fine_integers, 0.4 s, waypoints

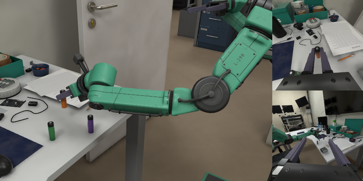R 345 -75 346, 38 92 -7, 90 -38 -22, 80. L 615 389 98, 82 -9 -56, -11 -99 0, 17. Camera 0 953 550, 45 -76 -47, -85 -52 4
34489,-7540,34614,-16118,-8438,-12954,8000,61516,38853,9815,27278,-1517,14507,1665

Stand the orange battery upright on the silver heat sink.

34444,-7599,34617,-16106,-8437,-12968,8000,55895,24709,10175,26780,-2710,14251,0
